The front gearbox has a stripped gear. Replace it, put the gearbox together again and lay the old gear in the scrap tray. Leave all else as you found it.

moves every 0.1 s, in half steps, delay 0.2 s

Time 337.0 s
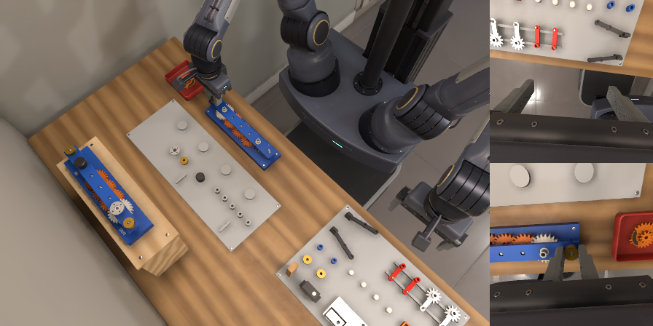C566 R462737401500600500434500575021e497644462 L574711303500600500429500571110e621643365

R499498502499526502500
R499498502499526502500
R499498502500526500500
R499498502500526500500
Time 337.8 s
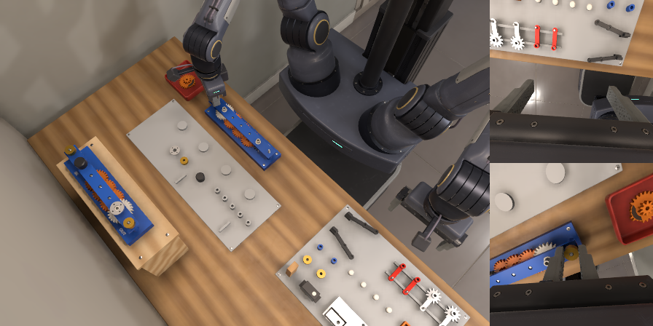C566 R462737401500600500467500594021e498644462 L574711303500600500429500571110e621643365

R500498500500526500500
R500498500500526500500
R500498500499526502500
R500498500499528502500
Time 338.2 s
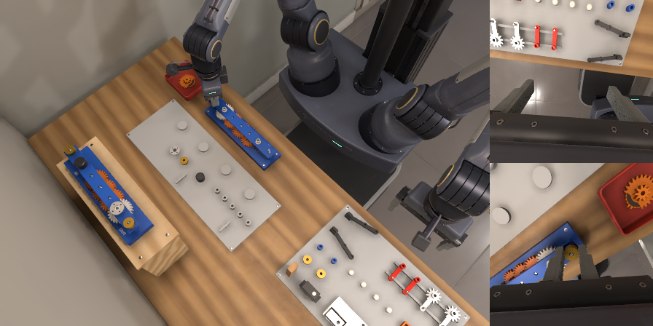C566 R462737401500600500486500599021e498644462 L574711303500600500429500571110e621643365

R500498500500526500500
R499498502500526500500
R499498502500526500500
R499498502499528502500
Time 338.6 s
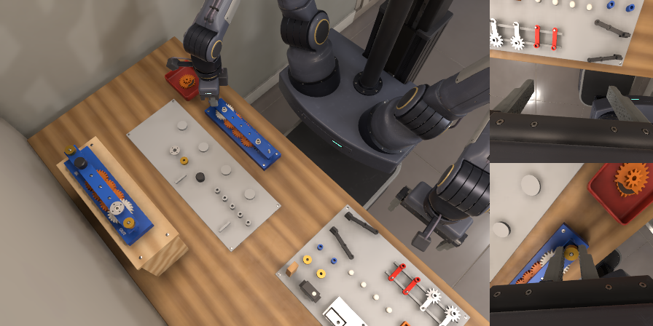C566 R462737401500600500507500600021e498644461 L574711303500600500429500571110e621643365

R499498502499526502500
R499498502500526500500
R499498502500528500500
R499498502500528500500
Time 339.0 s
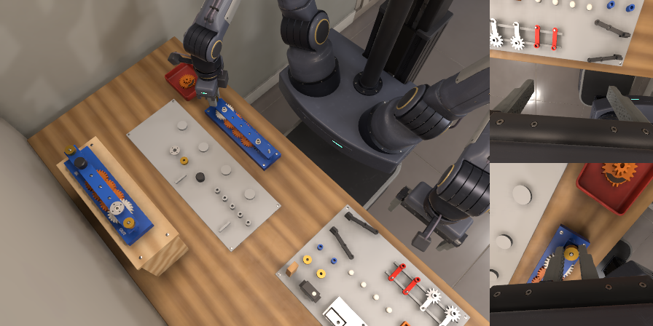C566 R462737401500600500524500597021e498644461 L574711303500600500429500571110e621643365

R499498502499526502500
R499498502499520502500
R499498502500514500500
R499498502500510500500
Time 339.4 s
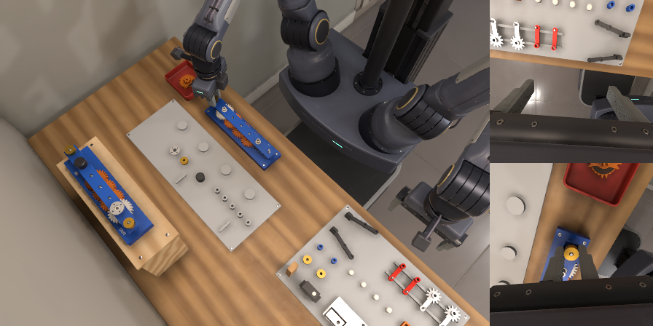C566 R462737401500600500541500591021e498644461 L574711303500600500429500571110e621643365

R499498502500508500500
R499498502499508502500
R499498502499510502500
R499498502500510500500
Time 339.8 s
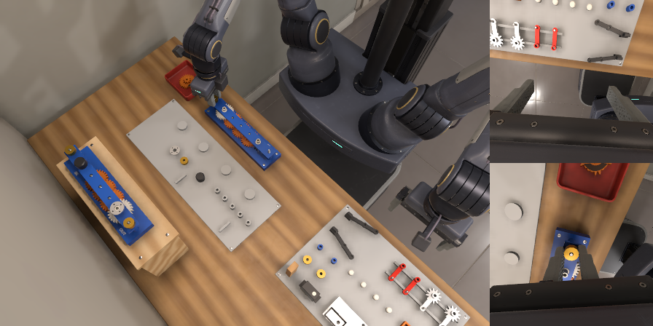C566 R462737401500600500548500587021e498644461 L574711303500600500429500571110e621643365

R499498502500508500500
R499498502500508500500
R499498502499508502500
R499498502499510502500
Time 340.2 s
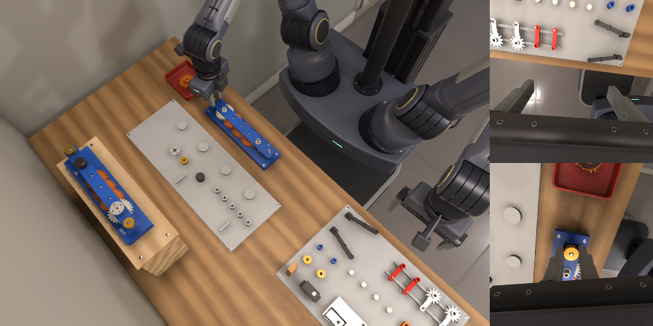C566 R462737401500600500553500585021e498644461 L574711303500600500429500571110e621643365

R499498502500510500500
R499498502500510500500
R499498502500510500500
R499498502500508500500
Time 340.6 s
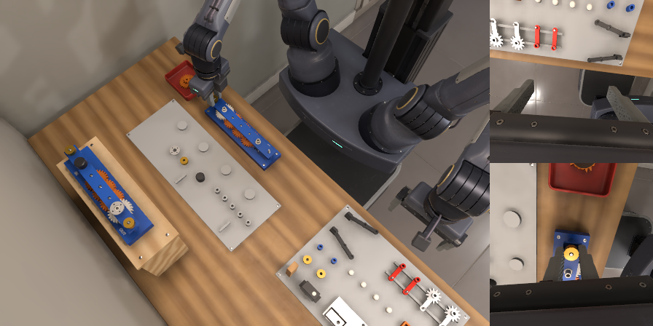C566 R461737401500600500559500581021e498644461 L574711303500600500429500571110e621643365

R499498502501508503500
R499498502501510503500
R499498502500510500500
R499498502500510500500
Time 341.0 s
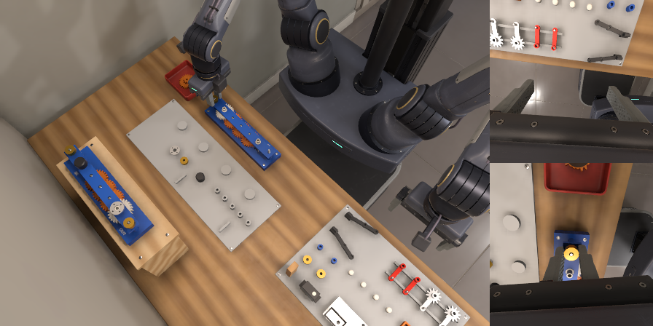C566 R461737401499600501564500577021e498644461 L574711303500600500429500571110e621643365

R499498502500508500500
R499498502500508500500
R499498502499510502500
R499498502499510502500
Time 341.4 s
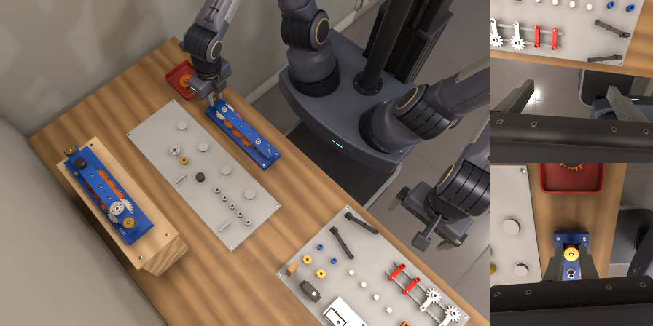C566 R461737401500600501568500573021e498644461 L574711303500600500429500571110e621643365

R500498500500510500500
R500498500500510500500
R500498500500510500500
R500498500499508502500
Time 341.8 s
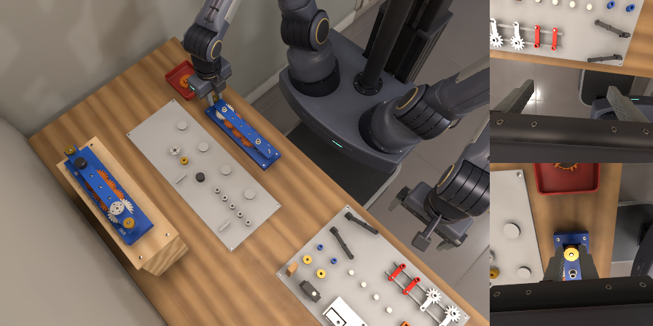C566 R461737401500600501573500568021e498644461 L574711303500600500429500571110e621643365

R500498500499508502500
R500498500500510500500
R500498500498510499500
R500498500498516499500
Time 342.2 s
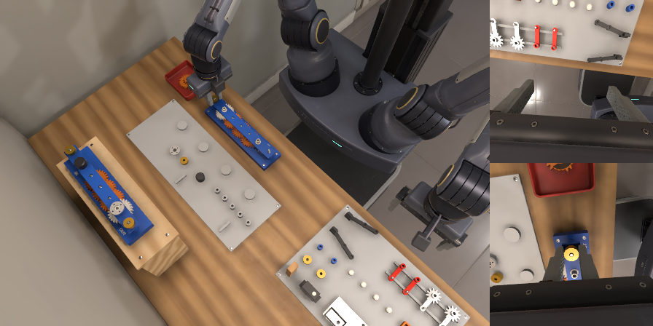C566 R461737401499600501578500563021e498644461 L574711303500600500429500571110e621643365

R502498501499522502500
R502498501499526502500
R500498500500528500500
R500498500500526500500
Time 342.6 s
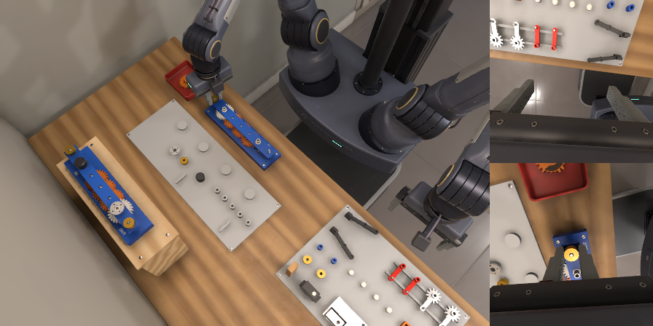C566 R461737401499600501585500553021e499643461 L574711303500600500429500571110e621643365

R500498500500526500500
R500498500499526502500
R500498500499526502500
R500498500499526502500
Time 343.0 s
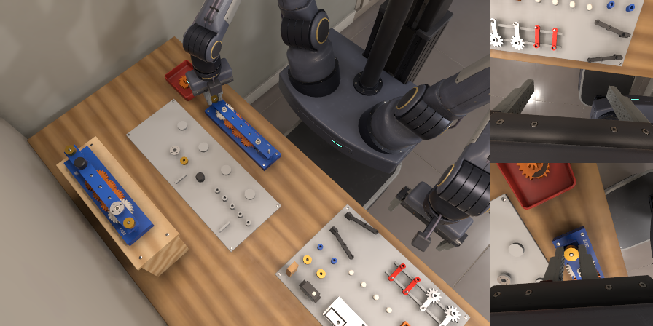C566 R461737401500600501594500533020e499643461 L574711303500600500429500571110e621643365

R500498500500526500500
R500498500500526500500
R500498500498526499500
R500498500497520501500
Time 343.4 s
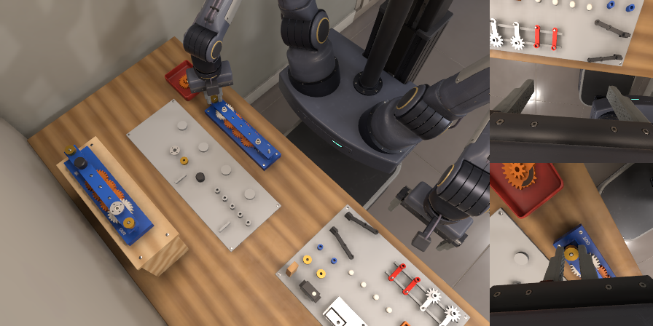C566 R462737401500600501598500518020e499643460 L574711303500600500429500571110e621643365

R502498501500492500500
R502498501502484501500
hold
hold
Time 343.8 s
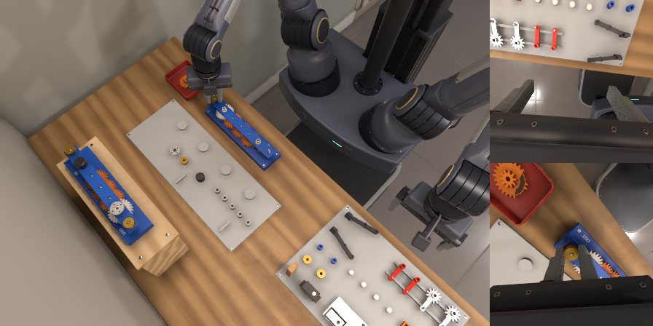C566 R462737401500600501599500513020e499643460 L574711303500600500429500571110e621643365

hold
R502500501500502500500
R502500501500506500500
R501500503500508500500
R501500503500508500500
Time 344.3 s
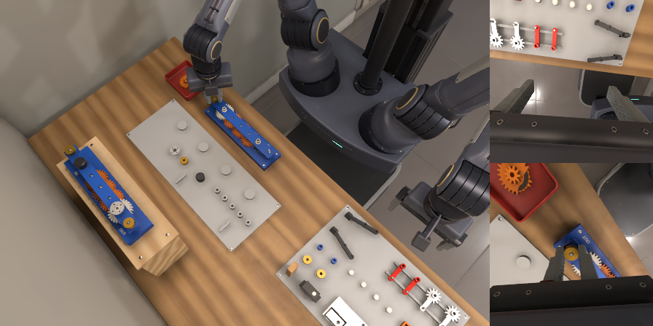C566 R462737401500600501599500513020e499643460 L574711303500600500429500571110e621643365

R501500503500508500500
hold
R502500501500504500500
R502500501500504500500
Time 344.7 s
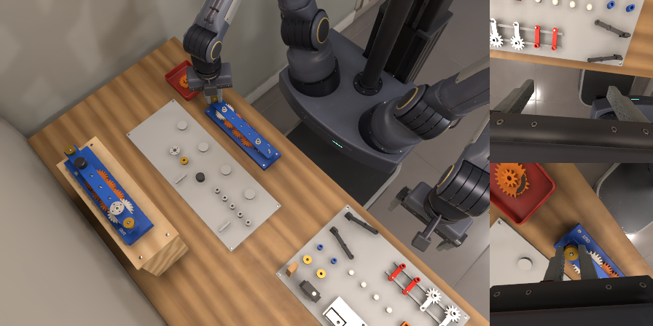C566 R462737401500600501600500509020e499643460 L574711303500600500429500571110e621643365

R501500503500504500500
R501500503500504500500
R501500503500504500500
R501500503500504500500
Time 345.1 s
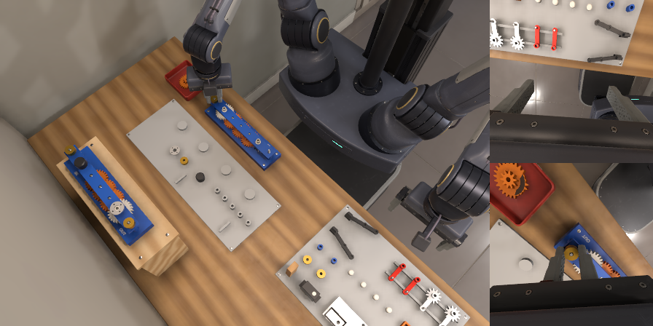C566 R462737401500600501600500507020e499643460 L574711303500600500429500571110e621643365

R502500501500504500500
R502500501500504500500
R502500501500504500500
R502500501500504500500
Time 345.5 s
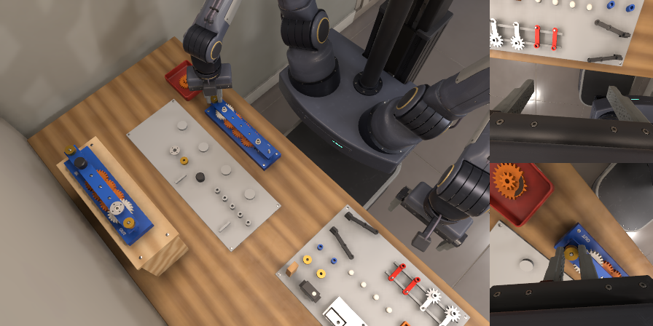C566 R462737401500600501600500505020e499643460 L574711303500600500429500571110e621643365

hold
hold
hold
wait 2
R501500503500508500500
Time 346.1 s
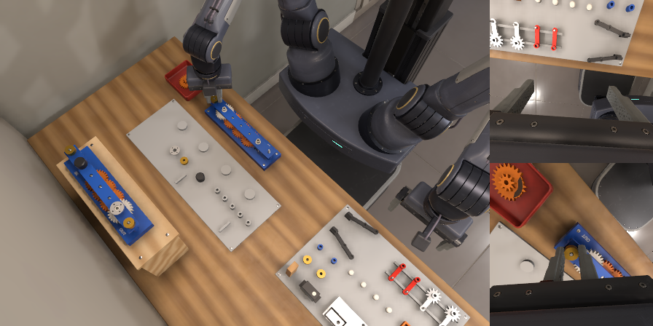C566 R462737401500600501600500503020e499643460 L574711303500600500429500571110e621643365

R501500503500514500500
R502500501500518500500
R502500501500518500500
R502500501500518500500
R502500501500518500500
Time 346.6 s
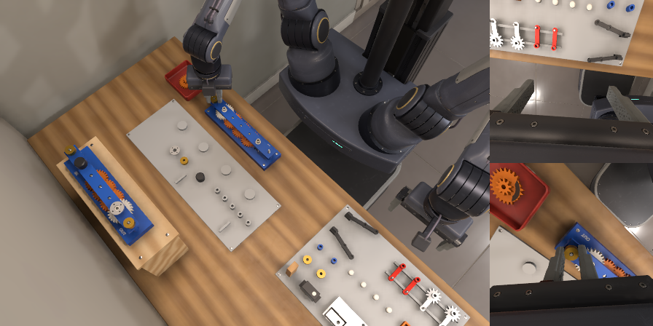C566 R462737401500600501600500494020e499643460 L574711303500600500429500571110e621643365

R502500501500514500500
R502500501499508502500
R502498501499506502500
R502498501500506500500
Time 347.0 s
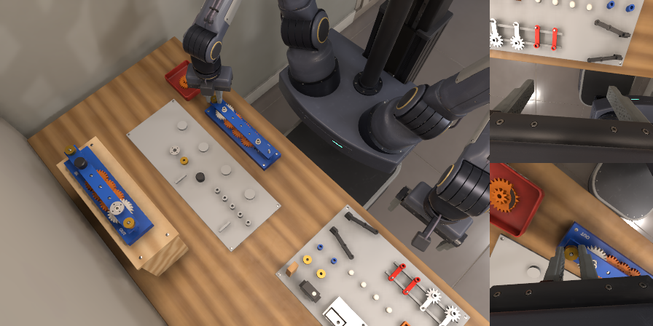C566 R462737401500600501599500484020e499643460 L574711303500600500429500571110e621643365

R502498501500508500500
R502498501500508500500
R502498501498506499500
R502498501498506499500
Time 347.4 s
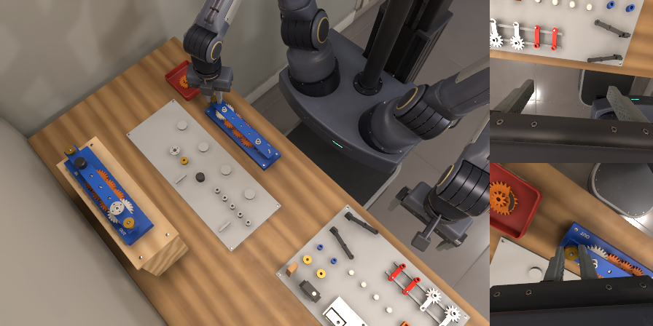C566 R462737401500600501598500480020e499643460 L574711303500600500429500571110e621643365

R501498503500508500500
R501498503500508500500
R502498501500508500500
hold
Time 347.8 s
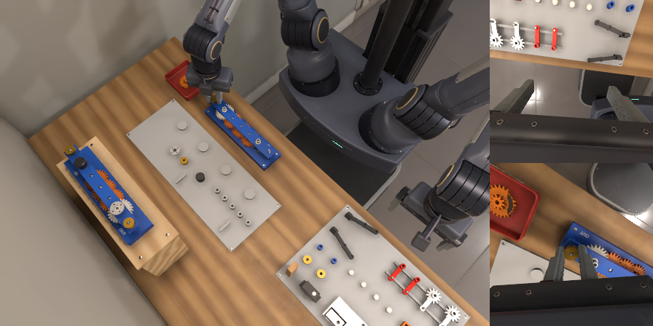C566 R462737401500600501597500477020e499643460 L574711303500600500429500571110e621643365

R502498501500506500500
R501498503500508500500
R501498503500508500500
R501498503500506500500
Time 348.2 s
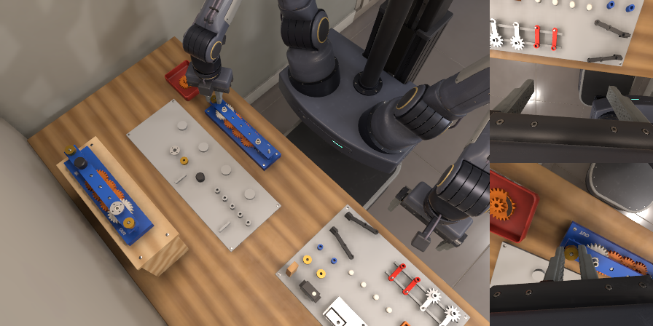C566 R462737401500600501596500473020e499643460 L574711303500600500429500571110e621643365

R501498503500506500500
R501498503500508500500
hold
hold
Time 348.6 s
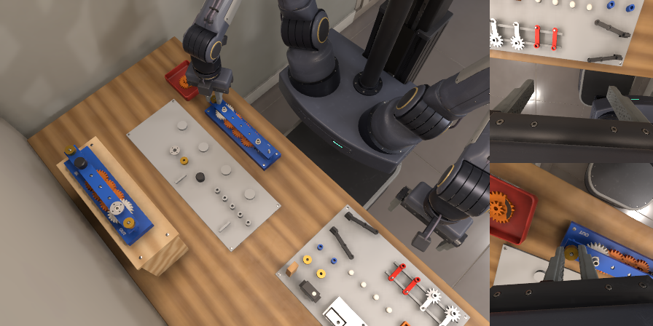C566 R462737401500600501595500469020e499643460 L574711303500600500429500571110e621643365

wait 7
R501498503500500500515
R501498503500500500510
hold
hold
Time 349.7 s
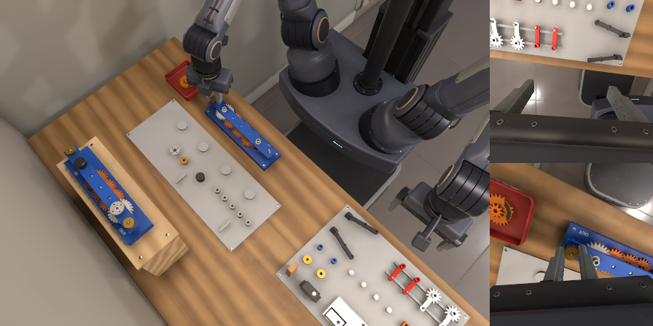C566 R462737401500600501595500468020e499643460 L574711303500600500429500571110e621643365

hold
hold
R502492501500492500500
R502480501500476500500
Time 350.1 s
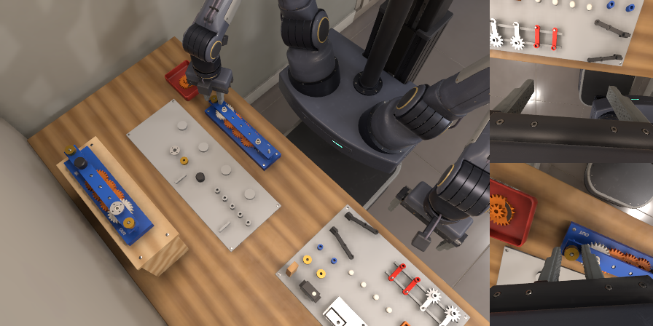C566 R461737401500600501595500467030e499643460 L574711303500600500429500571110e621643365

R499474497499458502500
R495480488499444502505
R492490482500438500500
R490498478501434498500
